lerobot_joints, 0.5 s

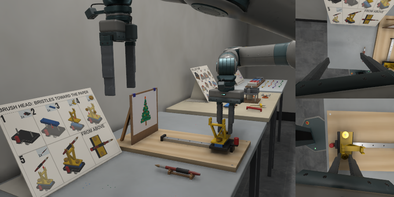R joints 87 46 -95 137 -97 86 -160, 421 -189 885, 0 0 -100, 95 -32 0, 31. L joints 112 37 -97 81 106 -99 44, 673 263 1121, 0 0 -100, 0 -100 0, 128. Torso joints 675. Base. Camera 387 915 1214, 31 -94 -18, -95 -31 -3
{"right_j1.pos": 86.9, "right_j2.pos": 46.1, "right_j3.pos": -95.3, "right_j4.pos": 136.8, "right_j5.pos": -97.1, "right_j6.pos": 86.3, "right_j7.pos": -160.3, "right_grip.pos": 24, "left_j1.pos": 112.0, "left_j2.pos": 36.8, "left_j3.pos": -97.3, "left_j4.pos": 80.6, "left_j5.pos": 106.2, "left_j6.pos": -98.7, "left_j7.pos": 43.9, "left_grip.pos": 100, "t1.pos": 674.9, "forward.pos": 0.0, "left.pos": 0.0, "turn_left.pos": 0.0}

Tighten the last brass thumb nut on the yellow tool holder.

{"right_j1.pos": 85.6, "right_j2.pos": 46.2, "right_j3.pos": -93.8, "right_j4.pos": 136.8, "right_j5.pos": -97.4, "right_j6.pos": 87.3, "right_j7.pos": -132.0, "right_grip.pos": 0, "left_j1.pos": 112.0, "left_j2.pos": 36.8, "left_j3.pos": -97.3, "left_j4.pos": 80.6, "left_j5.pos": 106.2, "left_j6.pos": -98.7, "left_j7.pos": 43.9, "left_grip.pos": 100, "t1.pos": 675.1, "forward.pos": -0.1, "left.pos": 0.2, "turn_left.pos": 0.0}
